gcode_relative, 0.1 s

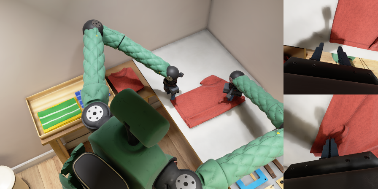R 847 -55 45, 1 0 -100, -38 92 0, 3. L 618 236 61, -2 -3 -100, -35 -94 4, 44. Base. Camera -273 -394 1620, 41 41 -82, 67 -74 -4

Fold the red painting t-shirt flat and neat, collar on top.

T1 G91 G1 X0.6 Y2.0 Z2.8 A0.2 B0.1 C-1.5 S1.4
